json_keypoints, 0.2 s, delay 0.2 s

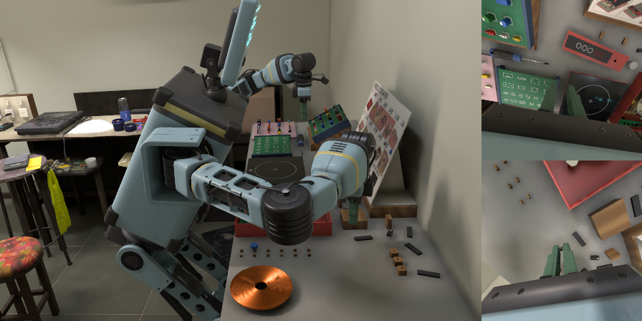R 503 -218 92, 0 -1 -100, 31 95 -1, 8. L 409 383 195, 0 0 -100, -1 -100 0, 21. Base. Camera 323 -1150 673, -11 91 -39, 99 9 -7
{"right": {"points": [503.4, -216.4, 212.2, 498.8, -230.7, 92.3, 507.4, -204.3, 92.1]}, "left": {"points": [409.7, 383.6, 315.4, 408.9, 362.9, 195.5, 409.3, 403.6, 195.4]}, "base": [0.0, 0.0, 0.000]}

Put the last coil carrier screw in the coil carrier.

{"right": {"points": [460.4, -184.2, 212.5, 462.0, -194.4, 92.5, 457.5, -174.9, 92.5]}, "left": {"points": [409.4, 383.7, 315.4, 408.6, 363.0, 195.5, 409.0, 403.7, 195.4]}}
